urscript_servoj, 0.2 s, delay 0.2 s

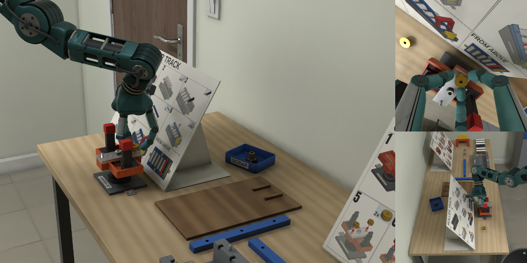R joints 67 41 40 28 -110 45, 299 -399 94, 0 0 -100, -34 -94 0, 32, tips 0 -24 152, 21 12 152, -21 12 152. Torso joints 840. Base. Camera -615 -1254 646, 75 54 -38, 59 -81 1
servoj([1.1723, 0.7214, 0.6898, 0.4812, -1.9229, 0.7930])
rq_move(200)
set_thumb([0.000, -0.024, 0.152])
set_index([0.021, 0.012, 0.152])
set_middle([-0.021, 0.012, 0.152])
set_torso([0.840])
set_base([0.000, 0.000, 0.0000])

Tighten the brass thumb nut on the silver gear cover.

servoj([1.1712, 0.7175, 0.6978, 0.4834, -1.9244, 0.7985])
rq_move(220)
set_thumb([0.000, -0.017, 0.152])
set_index([0.015, 0.009, 0.152])
set_middle([-0.017, 0.009, 0.152])
set_base([0.000, 0.000, 0.0001])
